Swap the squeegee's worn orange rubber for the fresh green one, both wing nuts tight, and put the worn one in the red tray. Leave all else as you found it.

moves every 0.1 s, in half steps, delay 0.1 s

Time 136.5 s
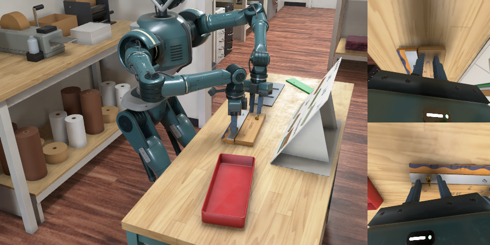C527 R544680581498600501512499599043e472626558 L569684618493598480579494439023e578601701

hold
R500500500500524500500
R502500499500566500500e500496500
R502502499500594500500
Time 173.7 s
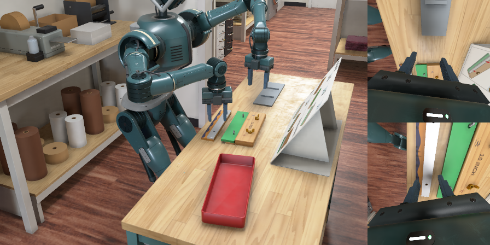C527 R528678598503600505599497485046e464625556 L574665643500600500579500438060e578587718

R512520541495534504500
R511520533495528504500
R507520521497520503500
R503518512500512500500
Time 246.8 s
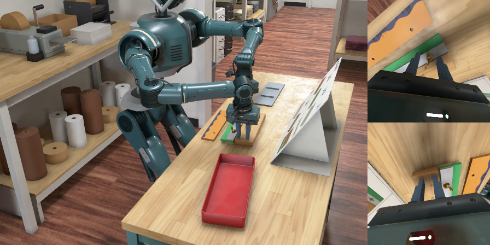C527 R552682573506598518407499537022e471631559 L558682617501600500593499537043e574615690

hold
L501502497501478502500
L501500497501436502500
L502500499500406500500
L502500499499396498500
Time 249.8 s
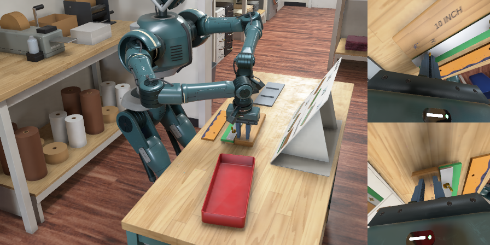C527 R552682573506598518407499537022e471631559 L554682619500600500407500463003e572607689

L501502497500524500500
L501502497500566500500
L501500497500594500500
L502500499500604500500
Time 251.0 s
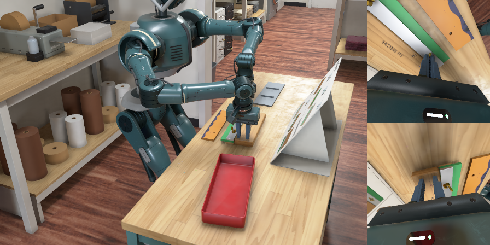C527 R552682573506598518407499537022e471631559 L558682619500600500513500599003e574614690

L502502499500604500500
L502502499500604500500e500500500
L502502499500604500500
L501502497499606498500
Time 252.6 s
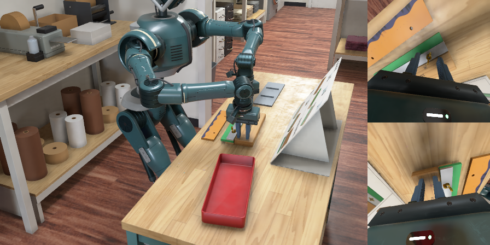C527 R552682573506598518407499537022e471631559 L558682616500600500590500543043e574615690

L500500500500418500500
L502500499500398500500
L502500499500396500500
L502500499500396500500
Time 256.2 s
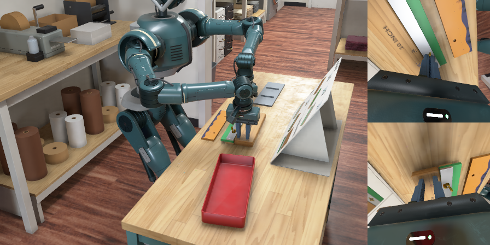C527 R552682573506598518407499537022e471631559 L558682619500600500474500597003e574613690

L500502500502604499500
L500502500502606499500e498502496
L501502502500606500500
L501502502500604500500
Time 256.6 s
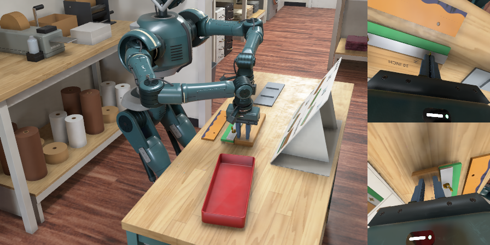C527 R552682573506598518407499537022e471631559 L559682618500600500550500586003e574614690

L501502502502604499500
L501502502502598499500
L501502502500562500500
hold
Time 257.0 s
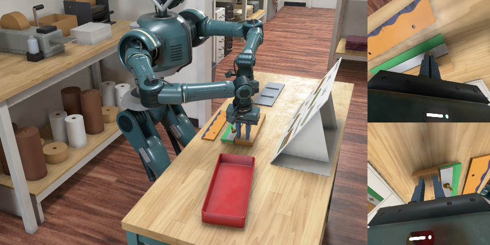C527 R552682573506598518407499537022e471631559 L558682616500600500592500538003e574615690

hold
hold
L501502502500500500540
hold
hold
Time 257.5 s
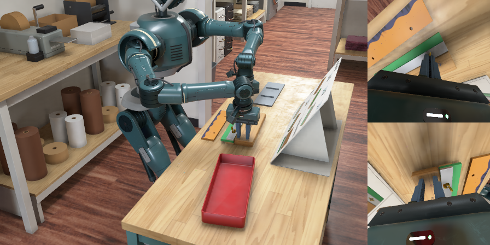C527 R552682573506598518407499537022e471631559 L558682616500600500593500536010e575616690

hold
L501500497
hold
hold
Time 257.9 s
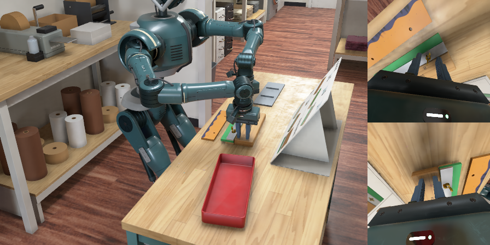C527 R552682573506598518407499537022e471631559 L558682616500600500593500537043e575616690

hold
L502500499500476500500
L501500497500434500500
L499502498502406499500
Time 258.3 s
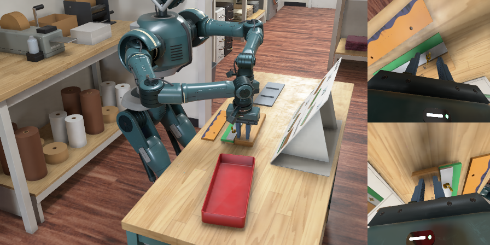C527 R552682573506598518407499537022e471631559 L559682617500600500587500549043e574615690

L500502500502396499500e497488497
L500500500500396500500
L501500497498396501500
L500500500500396500500
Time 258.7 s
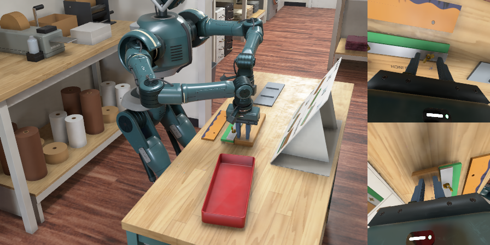C527 R552682573506598518407499537022e471631559 L559682618500600500528500596043e574613690

L500500500500396500500
L499500498500396500500
L499500498500396500500
L500500500500396500500
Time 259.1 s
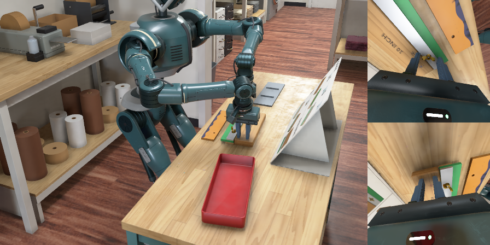C527 R552682573506598518407499537022e471631559 L557682620500600500452500588043e574612689

L500502500500396500500
L502502499500396500500e497486499
L500500500500396500500
L500500500500396500500
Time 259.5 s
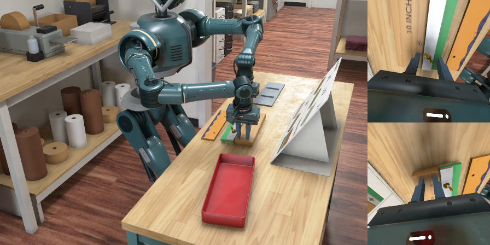C527 R552682573506598518407499537022e471631559 L555682620500600500402500519043e573609689

L499502498500396500500
L499502498500418500500
L499500498500460500500
hold
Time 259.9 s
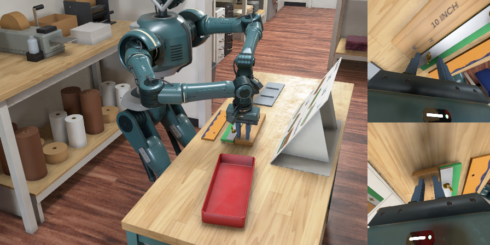C527 R552682573506598518407499537022e471631559 L554682619500600500407500463043e573608689

hold
hold
L500502500500500500460
L500502500500500500460
L502502499500500500462
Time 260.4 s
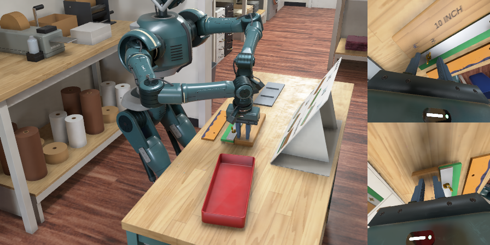C527 R552682573506598518407499537022e471631559 L554682619500600500407500462034e573608689

hold
hold
L500500500
hold
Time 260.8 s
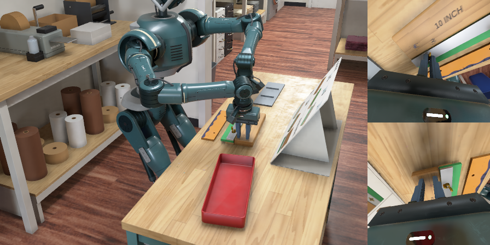C527 R552682573506598518407499537022e471631559 L554682619500600500407500462003e573608689

hold
L500500500500524500500
L500500500500566500500
L500502500500594500500
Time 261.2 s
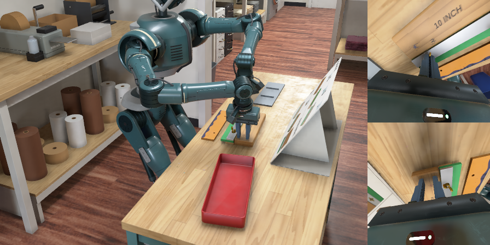C527 R552682573506598518407499537022e471631559 L554682619500600500403500476003e573609689

L499500498500604500500
L499502498500604500500
L499502498500604500500
L499502498500604500500
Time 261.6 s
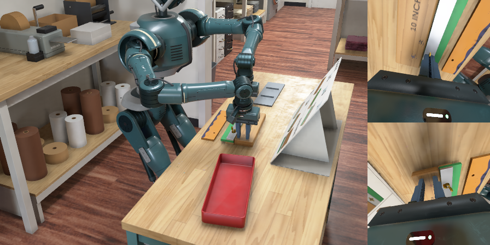C527 R552682573506598518407499537022e471631559 L556682620500600500413500550003e574612690

L499500498502604499500
L500500500502606499500e499502498
L500500500500606500500
L500500500500604500500
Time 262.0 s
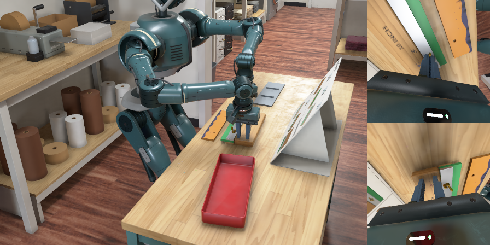C527 R552682573506598518407499537022e471631559 L558682619500600500475500597003e574613690

L500500500500604500500
L500500500500604500500
L501500502500604500500
L501500502500604500500
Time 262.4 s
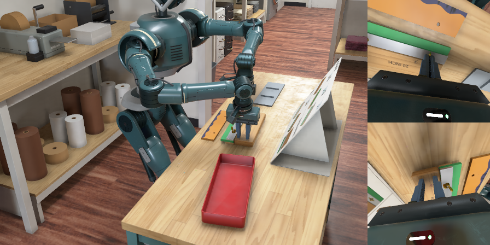C527 R552682573506598518407499537022e471631559 L558682618500600500550500586003e574615690

L501500502502604499500
L501500502501580497500
L501500502500540500500
hold
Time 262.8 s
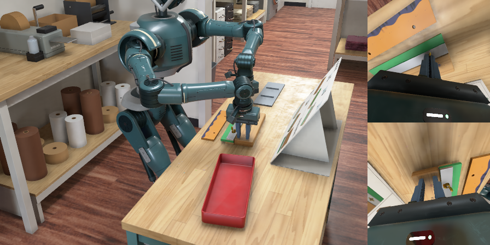C527 R552682573506598518407499537022e471631559 L558682616500600500593500537003e574616690

L501500502500500500500
hold
L501500502500498500540
hold
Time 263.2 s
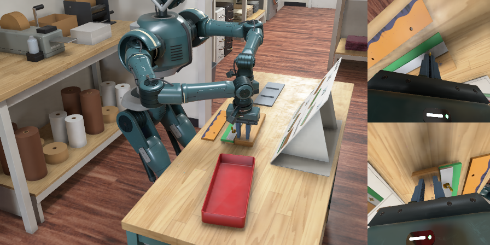C527 R552682573506598518407499537022e471631559 L558682616500600500593500537009e574616690

hold
hold
hold
hold
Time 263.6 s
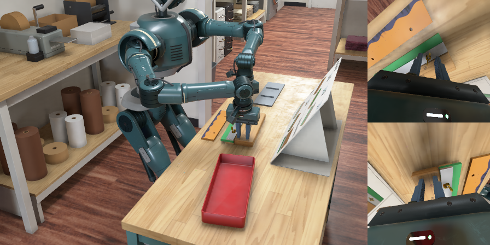C527 R552682573506598518407499537022e471631559 L558682617500600500593500537040e575616690

hold
hold
L501500497500476500500
L501500497500436500500
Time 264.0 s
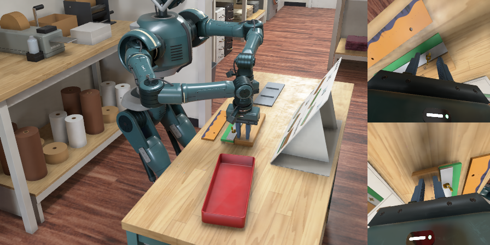C527 R552682573506598518407499537022e471631559 L558682617500600500590500544043e574616690

L500502500500406500500e498486501
L500502500500396500500
L502500499500396500500
L502500499500396500500
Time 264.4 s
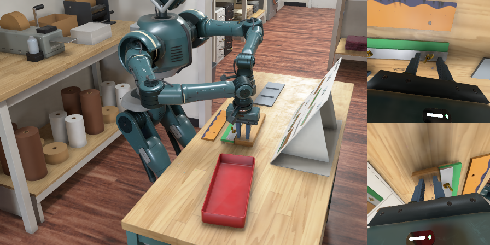C527 R552682573506598518407499537022e471632559 L559682618500600500537500593043e574613690

L502500499500396500500
L500500500500396500500
L500500500500396500500
L499500498501396502500
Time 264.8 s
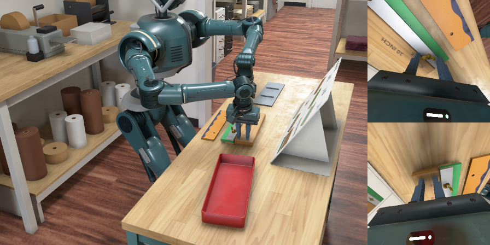C527 R552682573506598518407499537022e471631559 L557682620500600500452500588043e574612690

L499502498501396502500
L500502500500396500500
L500502500500396500500
L502502499500396500500
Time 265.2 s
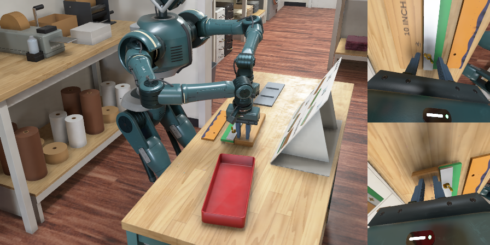C527 R552682573506598518407499537022e471631559 L556682620500600500407499537043e573611689

L501500497500396500500
L499500498500396500500
L499500498500420500500
L499500498500460500500
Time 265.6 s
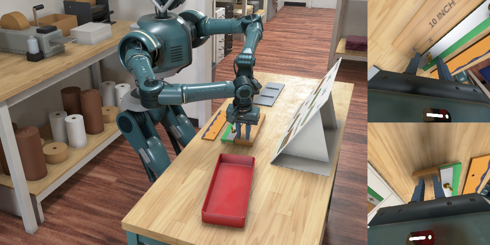C527 R552682573506598518407499537022e471631559 L554682619500600500406499467043e573609689

hold
L500502500
hold
L500502500500502500460
L502500499500500500460
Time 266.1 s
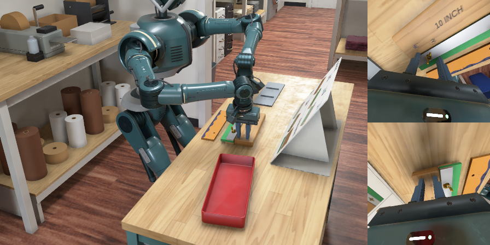C527 R552682573506598518407499537022e471631559 L554682619500600500407500463043e573609689

L502500499500500500461
hold
hold
hold
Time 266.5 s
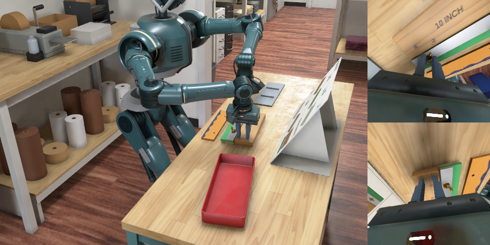C527 R552682573506598518407499537022e471631559 L554682619500600499407499463004e573609689

hold
hold
L500502500502524499500
L500502500502564499500e499498498
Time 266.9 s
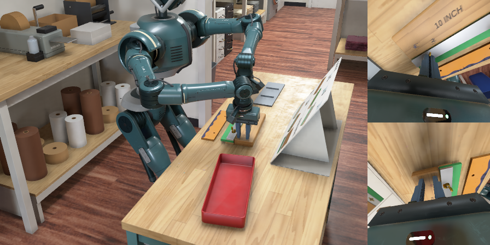C527 R552682573506598518407499537022e471631559 L554682619500600500405500469003e573609689

L500502500500594500500
L500502500500604500500
L502500499502604499500
L502500499502604499500
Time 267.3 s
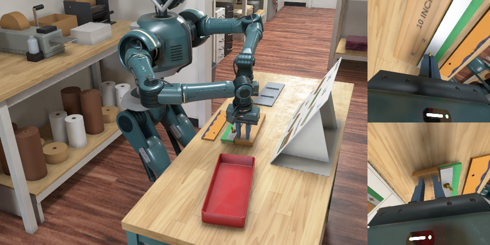C527 R552682573506598518407499537022e471631559 L556682620500600500409500541003e573610689

L502502499500604500500
L502502499502604499500
L502502499502604499500
L502500499500604500500
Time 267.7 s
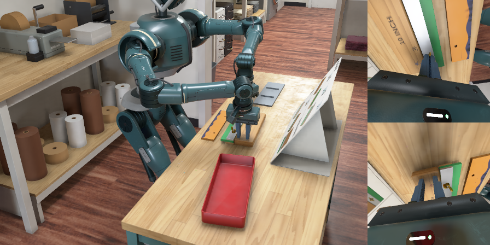C527 R552682573506598518407499537022e471631559 L557682620500600500456500590003e574613690

L502500499500604500500
L502500499500606500500
L502500499500604500500
L502500499500604500500
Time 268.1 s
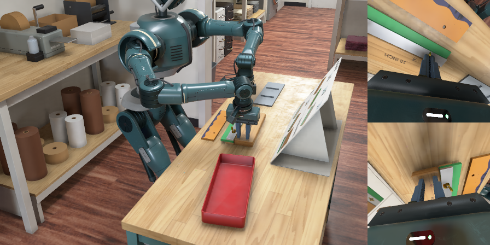C527 R552682573506598518407499537022e471631559 L559682618500600500532500595003e574615690

L502502499499604498500
L502502499499604498500e500498500
L502502499500582500500
L502502499499540498500
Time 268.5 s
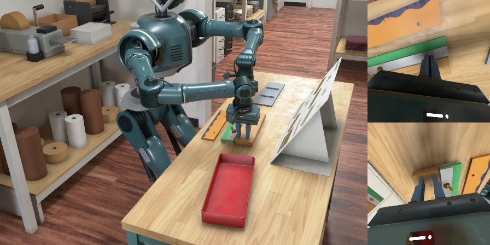C527 R552682573506598518407499537022e471631559 L558682616500600500591500541003e574615690

hold
hold
L502502499500500500540
hold
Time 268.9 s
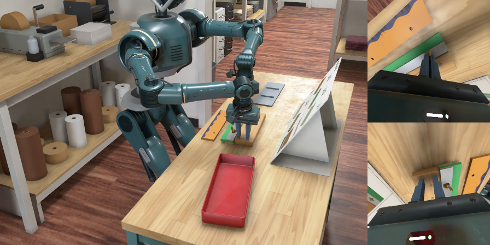C527 R552682573506598518407499537022e471631559 L558682616500600500593500537006e574615690

L500500500
L500500500
hold
hold
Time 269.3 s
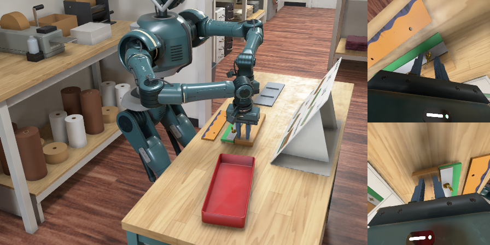C527 R552682573506598518407499537022e471631559 L558682616500600500593500537042e574615690

hold
hold
L499500498500492500500
L500500500500456500500
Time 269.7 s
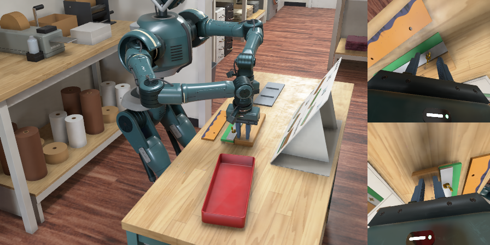C527 R552682573506598518407499537022e471631559 L558682616500600500592500539043e574615690

L500500500500418500500
L502500499500400500500
L502502499500396500500
L500502500500396500500
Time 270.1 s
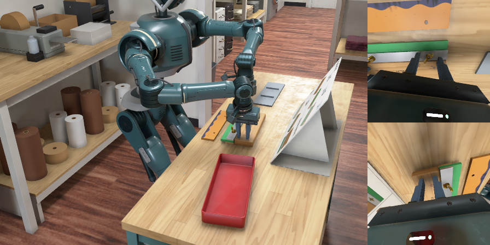C527 R552682573506598518407499537022e471631559 L559683618500600500546500589043e574614690

L497500499500396500500
L499500498500396500500
L499500498500396500500
L500500500500394500500e497484499
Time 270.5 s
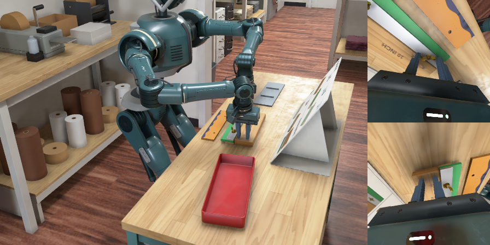C527 R552682573506598518407499537022e471631559 L558682620500600500470500595043e574613690

L500500500500396500500
L502502499500396500500
L500502500500396500500
L499502498500396500500
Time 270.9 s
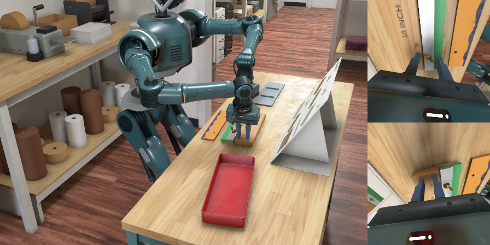C527 R552682573506598518407499537022e471631559 L556682620500600500411500546043e573611689

L499500498500396500500
L502500499500396500500
L502500499500402500500
L499500498500440500500
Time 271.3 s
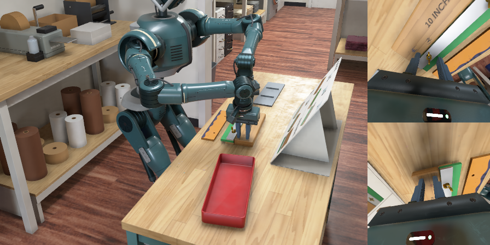C527 R552682573506598518407499537022e471631559 L554682619500600500406500466043e573609689

L499500498500478500500
hold
hold
L502500499500502500460
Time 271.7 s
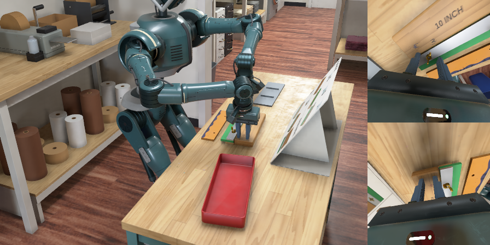C527 R552682573506598518407499537022e471631559 L554682619500600500407500462043e573609689

L502500499500502500460
L500500500500500500463
hold
hold
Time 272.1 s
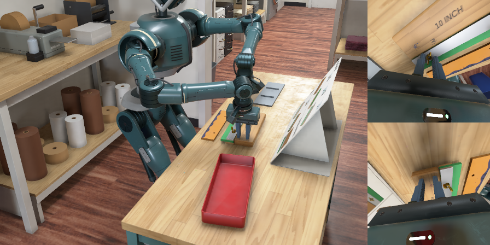C527 R552682573506598518407499537022e471631559 L554682619500600500407500463010e573609689

hold
L502502499
hold
L502502499500508500500
